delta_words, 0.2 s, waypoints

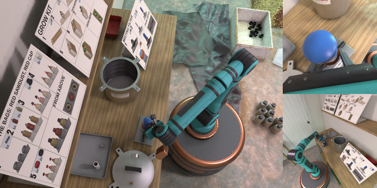R 62 1464 527, -40 78 48, 77 0 64, 57. Base. Camera 1546, 2 89 45, 100 -2 0

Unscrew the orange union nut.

R right 1 away 2 ccw 26 close 11 B500499500
